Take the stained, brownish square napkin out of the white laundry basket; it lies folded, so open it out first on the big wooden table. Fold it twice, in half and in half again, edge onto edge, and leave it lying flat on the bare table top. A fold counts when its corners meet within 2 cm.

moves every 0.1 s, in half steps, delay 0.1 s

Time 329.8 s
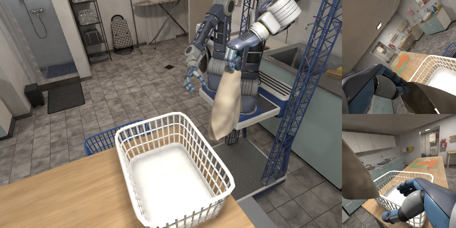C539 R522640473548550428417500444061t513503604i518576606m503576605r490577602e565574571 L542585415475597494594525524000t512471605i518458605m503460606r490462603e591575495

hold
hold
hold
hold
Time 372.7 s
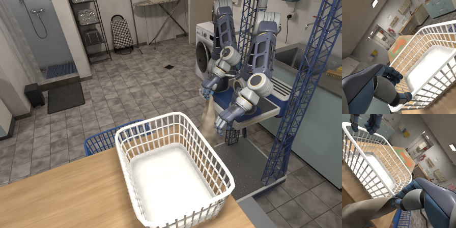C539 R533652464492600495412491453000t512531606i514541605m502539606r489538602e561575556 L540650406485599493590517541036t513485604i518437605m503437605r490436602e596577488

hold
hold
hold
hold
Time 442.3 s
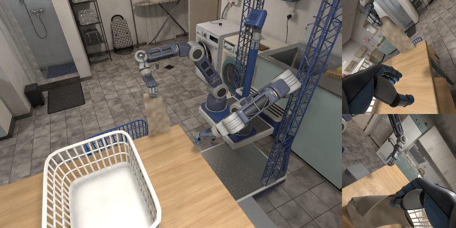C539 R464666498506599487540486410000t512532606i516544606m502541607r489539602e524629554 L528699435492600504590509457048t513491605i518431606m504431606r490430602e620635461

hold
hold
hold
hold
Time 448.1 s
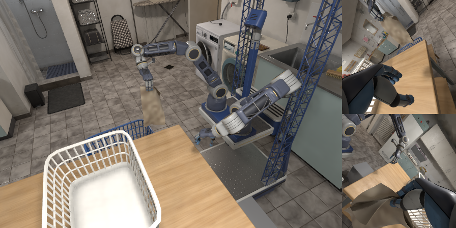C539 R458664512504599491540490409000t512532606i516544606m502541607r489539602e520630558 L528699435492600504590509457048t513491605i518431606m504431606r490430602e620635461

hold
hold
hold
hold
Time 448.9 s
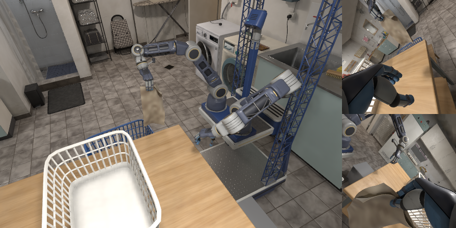C539 R458664512504599491540490409000t512532606i516544606m502541607r489539602e521630558 L527699435492600504590509457048t513491605i518431606m504431606r490430602e620635461

hold
hold
hold
hold
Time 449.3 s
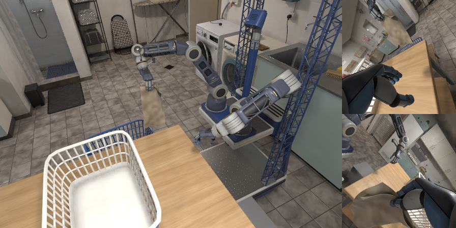C539 R458664512504599491540490409000t512532606i516544606m502541607r489539602e521630558 L528699435492600504590509457048t513491605i518431606m504431606r490430602e620635461

hold
hold
hold
hold
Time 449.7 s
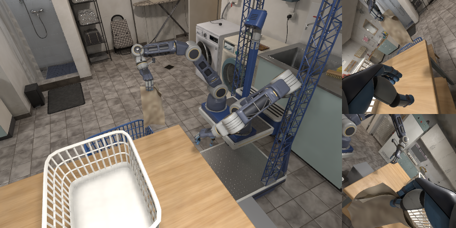C539 R458664512504599491540490409000t512532606i516544606m502541607r489539602e521630558 L528699435492600504590509457048t513491605i518431606m504431606r490430602e620635461

hold
hold
hold
hold
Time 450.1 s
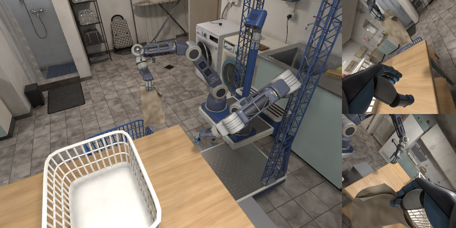C539 R458664512504599491540490409000t512532606i516544606m502541607r489539602e521630558 L528699435492600504590509457048t513491605i518431606m504431606r490430602e620635461

hold
hold
hold
hold
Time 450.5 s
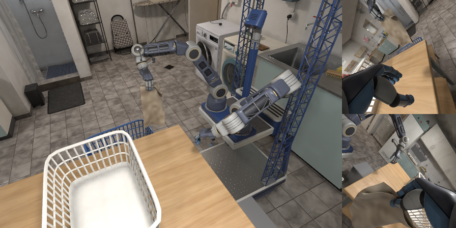C539 R458664512504599491540490409000t512532606i516544606m502541607r489539602e521630558 L528699435492600504590509457048t513491605i518431606m504431606r490430602e620635461

hold
hold
hold
hold
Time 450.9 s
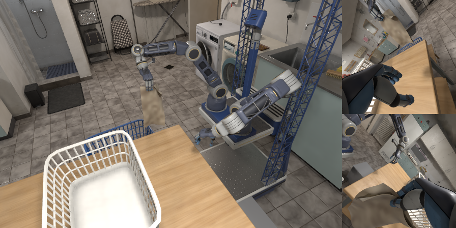C539 R458664512504599491540490409000t512532606i516544606m502541607r489539602e521630558 L528699435492600504590509457048t513491605i518431606m504431606r490430602e620635461

hold
hold
R504516502
R505538501
R506560499500498500500
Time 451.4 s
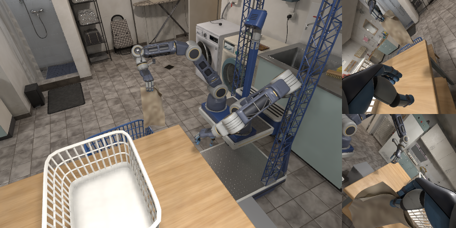C539 R458666513504599491540490409000t512532606i516544606m502541607r489539602e521630558 L528699435492600504590509457048t513491605i518431606m504431606r490430602e620635461

R509572492
R517568471501500502500
R525552449504500502500
R534534433504500502500
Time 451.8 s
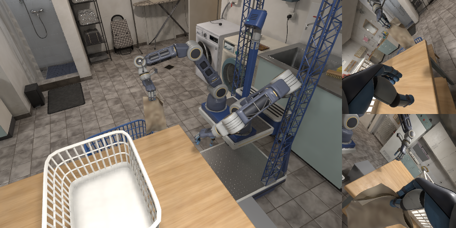C539 R460679510504599491541490409000t512532606i516544606m502541607r489539602e522629557 L528699435492600504590509457048t513491605i518431606m504431606r490430602e620635461

R536522424504500502500
R538516423504500502500
R538516423504500502500
R538516423505500504500
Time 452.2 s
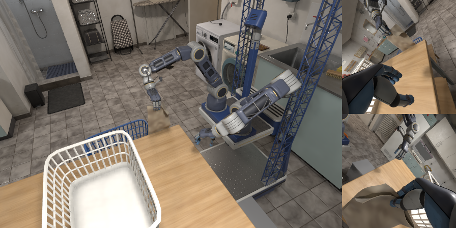C539 R467686494503600494541493409000t512532606i516544606m502541607r489539602e525629552 L527699435492600504590509457048t513491605i518431606m504431606r490430602e620635461

R537518422507500503500
R536522424507500503500
R536526424507500503500
R537528426507500503500
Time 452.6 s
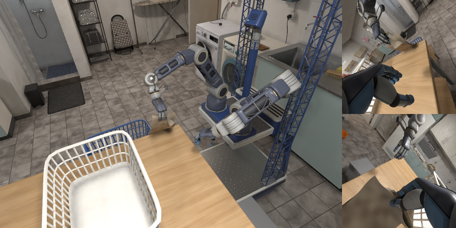C539 R476691475500600499542499409000t512532606i516544606m502541607r489539602e527630544 L528699435492600504590509457048t513491605i518431606m504431606r490430602e620635461

R535530427507500503500
R534532428507500503500
R533532431507500503500e497520460
R529528440505500504500e496518467
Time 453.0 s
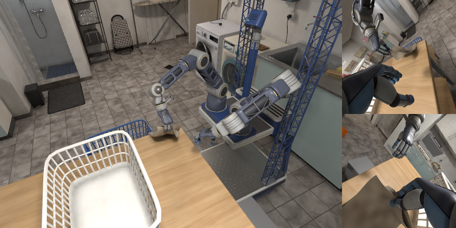C539 R483698459498600505542505409000t512532606i516544606m502541607r489539602e528633535 L528699435492600504590509457048t513491605i518431606m504431606r490430602e620635461

R523524453
R518518468501500502500
R513512478
hold
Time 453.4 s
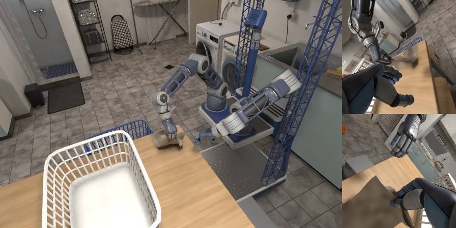C539 R487703450497600507542508409000t512532606i516544606m502541607r489539602e527637529 L528699435492600504590509457048t513491605i518431606m504431606r490430602e620635461

R503500498
hold
R501498502
hold
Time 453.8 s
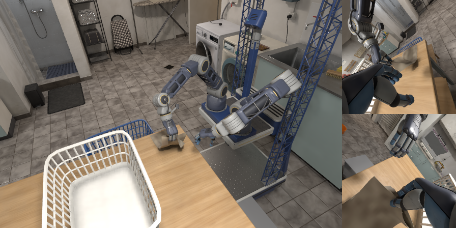C539 R488704449497600507541508409000t512532606i516544606m502541607r489539602e528637528 L528699435492600504590509457048t513491605i518431606m504431606r490430602e620635461

hold
hold
R499498503
hold
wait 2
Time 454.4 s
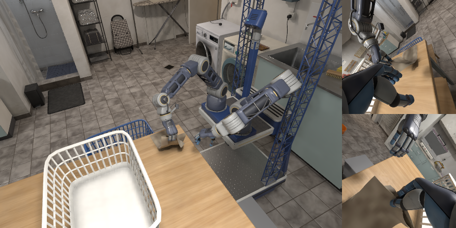C539 R487704449497600507541508409000t512532606i516544606m502541607r489539602e527638528 L528699435492600504590509457048t513491605i518431606m504431606r490430602e620635461

hold
R504506495500502500500
R506512491
R500508507493500497500
R487498529484500493500
R474496553475500489500
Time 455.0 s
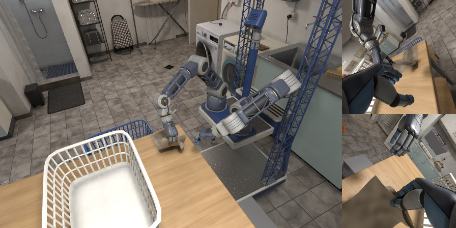C539 R488706448497600507541507409000t512532606i516544606m502541607r489539602e527638528 L528699435492600504590509457048t513491605i518431606m504431606r490430602e620635461

R469500568471500487500
R466506575468500486500
R466512575468500486500
R466520575468500486500
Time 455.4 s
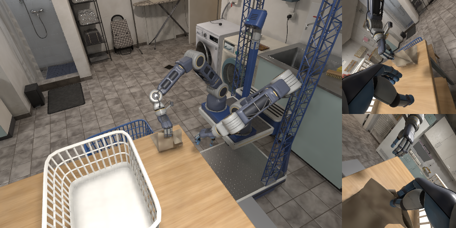C539 R481706461506599485540484410000t512532606i516544606m502541607r489539602e522635540 L528699435492600504590509457048t513491605i518431606m504431606r490430602e620635461

R468528571470500485500
R470536567473500486500
R472540562475500489500
R479540550480500491500
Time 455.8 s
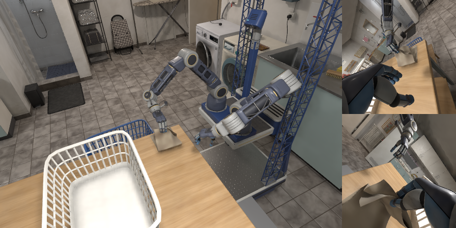C539 R475711473515593466538463415000t512532606i516544606m502541607r489539602e513637550 L528699435492600504590509457048t513491605i518431606m504431606r490430602e620635461

R485534537486500492500e460528527
R489526525491500496500
R493520519493500497500
hold
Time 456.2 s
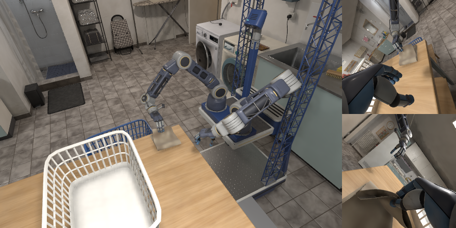C539 R471719483521586454535450421000t512532606i516544606m502541607r489539602e505643555 L527699435492600504590509457048t513491605i518431606m504431606r490430602e620635461

hold
hold
R501498502
R501498502498500501500
hold
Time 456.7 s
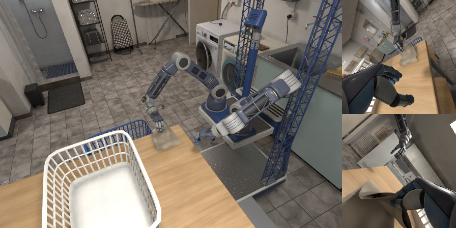C539 R470721484522585452534448422000t512532606i516544606m502541607r489539602e503644556 L528699435492600504590509457048t513491605i518431606m504431606r490430602e620635461

hold
hold
R500508507495500499500
R497518514491498496500
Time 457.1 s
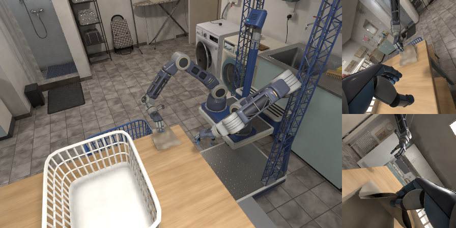C539 R470721484521585452534447422000t512532606i516544606m502541607r489539602e503644556 L528699435492600504590509457048t513491605i518431606m504431606r490430602e620635461

R495528519484498493500
R496534521481500493500
R499530517484500493500
R500522512490500495500
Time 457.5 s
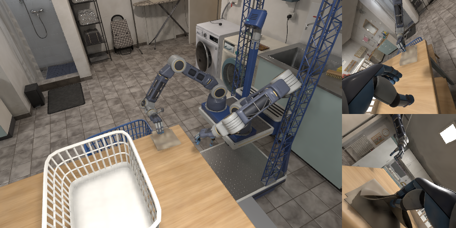C539 R469727488525578442532437429000t512532606i516544606m502541607r489539602e497650559 L528699435492600504590509457048t513491605i518431606m504431606r490430602e620635461

R500514507493500497500
R500510504495500499500
hold
hold
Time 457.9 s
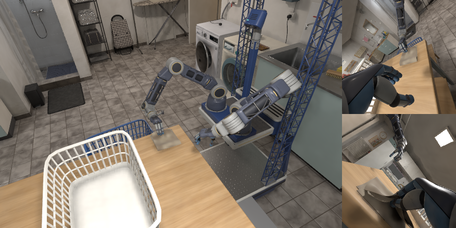C539 R469730488527574439531433432000t512532606i516544606m502541607r489539602e494654560 L528699435492600504590509457048t513491605i518431606m504431606r490430602e620635461

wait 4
R503498501
hold
hold
R505490501
R508484505502500499500
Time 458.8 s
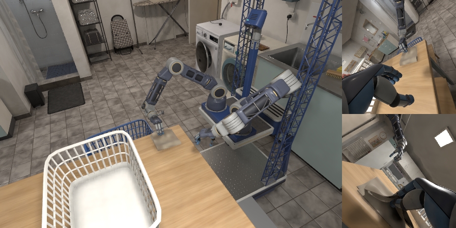C539 R469730488527574439531433433000t512532606i516544606m502541607r489539602e494654560 L528699435492600504590509457048t513491605i518431606m504431606r490430602e620635461

R507488508499500498500
R505500509
R503508505496500498500
R500510500496500498500
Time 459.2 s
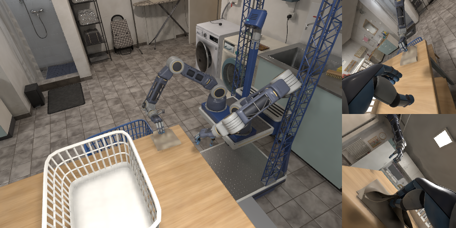C539 R470729490528573438530432433000t512532606i516544606m502541607r489539602e495653561 L528699435492600504590509457048t513491605i518431606m504431606r490430602e620635461

hold
R500500500498500501500
R501498502
hold
R501498502500498500500
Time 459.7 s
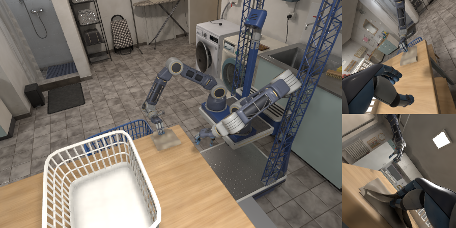C539 R470730489528572437530431434000t512532606i516544606m502541607r489539602e493655561 L528699435492600504590509457048t513491605i518431606m504431606r490430602e620635461

R498494504500492500500
R494494506500486500500
R496498505500484500500
R498502504500486500500
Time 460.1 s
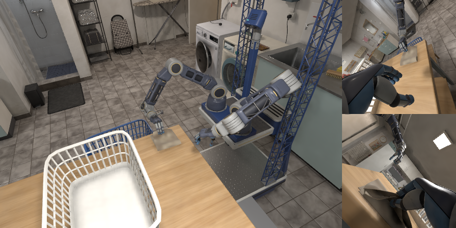C539 R469729490532572439533431436000t512532606i516544606m502541607r489539602e492656561 L528699435492600504590509457048t513491605i518431606m504431606r490430602e620635461

R499502503500492500500
hold
hold
hold
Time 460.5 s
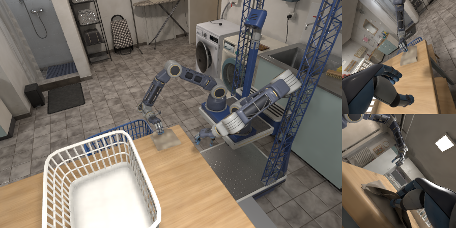C539 R469730490536572441537431438000t512532606i516544606m502541607r489539602e491658560 L528699435492600504590509457048t513491605i518431606m504431606r490430602e620635461

R502496499
R502494499t502514495i501492497m501497498r500503501
R501494502t501502498i502503500m501508500r500507500
R501494502t500492499i502513501m501513500r500515501
Rt500490499i501513500m501513500r500512500
